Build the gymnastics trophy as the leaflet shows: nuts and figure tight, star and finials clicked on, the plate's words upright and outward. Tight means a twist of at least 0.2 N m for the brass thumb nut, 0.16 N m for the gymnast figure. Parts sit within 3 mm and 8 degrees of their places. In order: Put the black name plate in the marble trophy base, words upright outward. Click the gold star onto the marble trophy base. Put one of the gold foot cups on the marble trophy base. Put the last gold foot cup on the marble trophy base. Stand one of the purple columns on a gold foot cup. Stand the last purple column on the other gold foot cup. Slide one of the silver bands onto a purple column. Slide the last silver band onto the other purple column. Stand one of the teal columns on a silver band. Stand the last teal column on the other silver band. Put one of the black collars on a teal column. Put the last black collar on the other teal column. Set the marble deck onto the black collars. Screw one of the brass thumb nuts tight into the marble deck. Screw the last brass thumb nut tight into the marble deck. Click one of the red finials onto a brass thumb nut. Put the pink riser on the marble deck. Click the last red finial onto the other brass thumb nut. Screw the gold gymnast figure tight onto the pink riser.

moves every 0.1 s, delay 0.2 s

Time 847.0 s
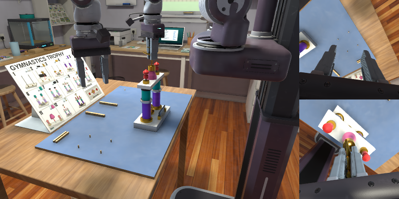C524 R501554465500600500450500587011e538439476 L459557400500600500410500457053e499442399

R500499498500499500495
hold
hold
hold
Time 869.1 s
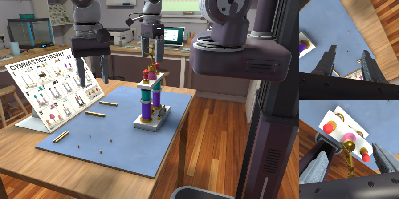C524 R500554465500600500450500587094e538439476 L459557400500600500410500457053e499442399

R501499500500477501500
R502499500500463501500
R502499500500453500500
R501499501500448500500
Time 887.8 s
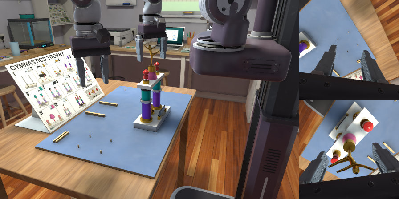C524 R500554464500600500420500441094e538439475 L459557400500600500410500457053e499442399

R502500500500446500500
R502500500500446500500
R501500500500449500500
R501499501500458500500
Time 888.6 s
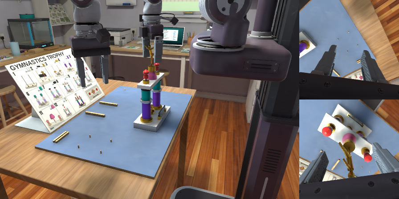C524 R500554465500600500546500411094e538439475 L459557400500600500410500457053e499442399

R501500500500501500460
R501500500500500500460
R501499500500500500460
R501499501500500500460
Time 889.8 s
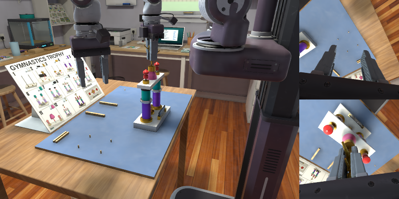C524 R500554465500600500550500413013e538439475 L458557400500600500410500457053e499442398

R502499500500547500500
R502499500500552501500
R502499500500554501500
R502499501500554501500
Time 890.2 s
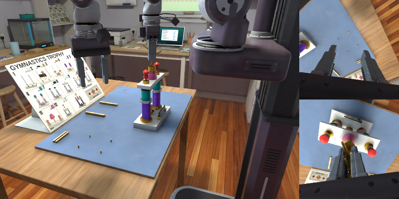C524 R500554464500600500502500400013e538439475 L458557400500600500410500457053e499442398

R502499501500554500500
R502499500500553500500
R502499500500553501500
R502499500500554501500
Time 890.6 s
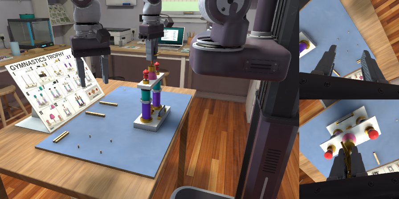C524 R500554464500600501431501428013e538439475 L458557400500600500410500457053e499442398

R502499500500554501500
R502499500500554501500
R502499500500554501500
R501499500500554501500
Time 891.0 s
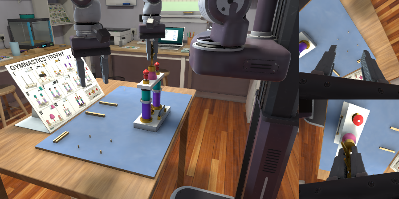C524 R500554464500600500400500498013e538439475 L459557400500600500410500457053e499442398

R501499500500552500500
R502499500500543500500
R502499500501531500540
R502499500501517501540
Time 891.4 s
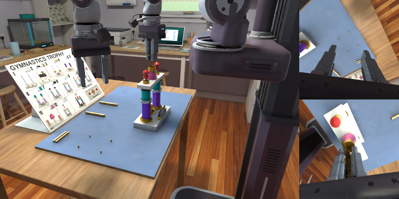C524 R500554465500600500427500568013e538439475 L459557400500600500410500457053e499442398

R501499500500506501540
R501499500500500500540
R501500501500499500537
hold
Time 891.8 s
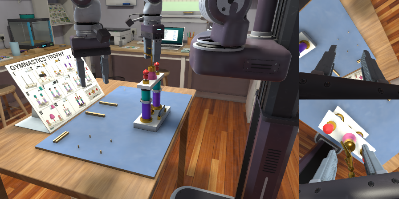C524 R500554464500600500450500587057e538439475 L459557400500600500410500457053e499442398

R501499500500498500500
R501499500500489500500
R501499500500478500500
R502499500500464500500
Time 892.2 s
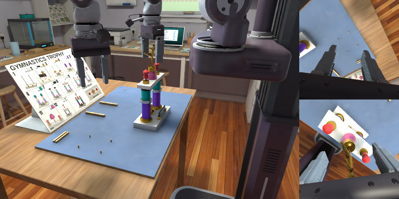C524 R500554465500600500449500586094e538439475 L458557400500600500410500457053e499442399

R501499500500452500500
R501499500500447500500
R501499501500447500500
R502499501499447500500
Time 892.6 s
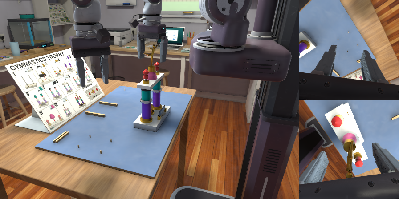C524 R500554464500600501420500560094e538439475 L459557400500600500410500457053e499442399

R502499501499446500500
R502499500500446500500
R501500500500447500500
R501500500500447500500
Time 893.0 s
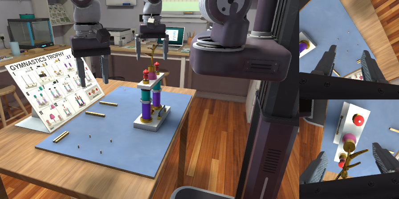C524 R500554464500600500403500476094e538439475 L459557400500600500410500457053e499442399

R501500501500447500500
R501499501500446500500
R501499500500446500500
R502499500500447500500
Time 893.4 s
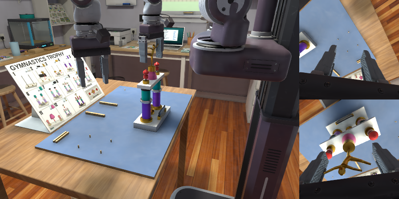C524 R500554464500600500448500414094e538439475 L459557400500600500410500457053e499442399

R502500500500449500500
R501500501500458500500
R501499501500469500500
R501499501500483500500
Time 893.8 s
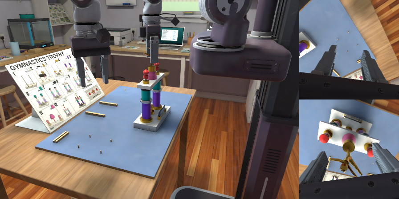C524 R500554464500600500514500401094e538439475 L459557400500600500410500457053e499442399

hold
hold
R502499500500500501460
R502499500500500501460
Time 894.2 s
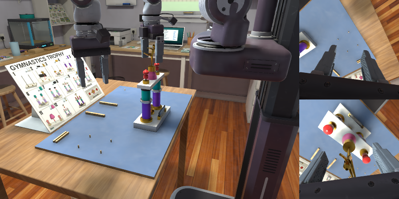C524 R500555465500600500550500414094e537439475 L459557400500600500410500457053e499442399

R502499500500500500460
R501499500500500500460
R501499501500500500460
R501499501500500500479
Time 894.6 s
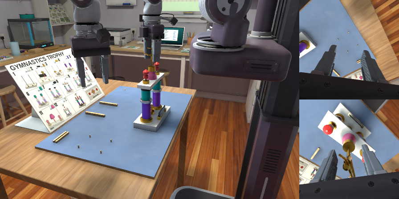C524 R500554464500600500550500414050e538439475 L459557400500600500410500457053e499442399

hold
hold
R502499500500502500500
R502499500500511500500
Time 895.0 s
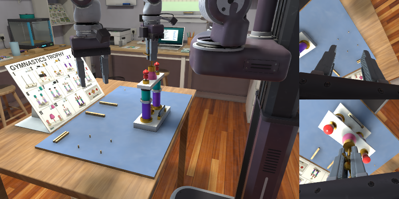C524 R500554465500600500550500414013e538439475 L459557400500600500410500457053e499442399

R501500500500523500500
R501500500500537500500
R501500500500548500500
R501500500500553500500
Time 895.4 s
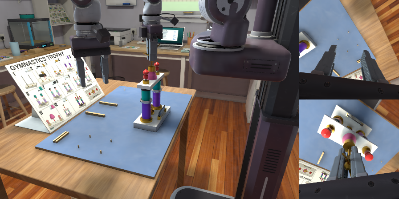C524 R500554465500600500529500404013e538439475 L459557400500600500410500457053e499442398

R501500500500553500500
R501499500500553500500
R501499500500554500500
R501499500500554500500
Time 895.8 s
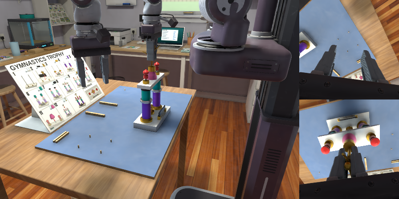C524 R500555465500600500455500411013e537439475 L459557400500600500410500457053e499442399

R501499500500553500500
R501499500500553500500
R501499500500554500500
R501500500500554500500
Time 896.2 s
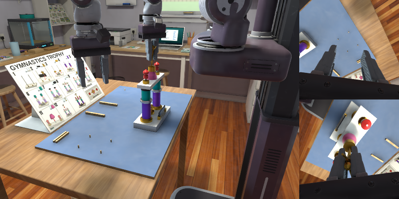C524 R500555465500600500405500468013e538439475 L459557400500600500410500457053e499442399

R501500500500554500500
R501500500500553500500
R501500500500551500500
R501500500500543500500
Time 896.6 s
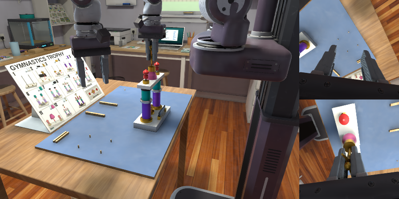C524 R500555464500600500411500545013e537439475 L459557400500600500410500457053e499442399

R501500500500531500500
R502500501500517500500
hold
hold
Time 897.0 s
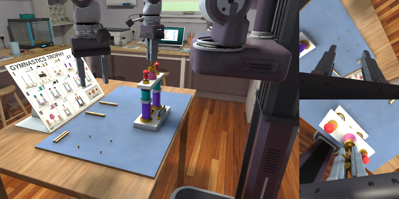C524 R500555464500600500448500585013e537439475 L459557400500600500410500457053e499442399

hold
R502500501500500500540
R502500501500500500540
R501499500500500500540
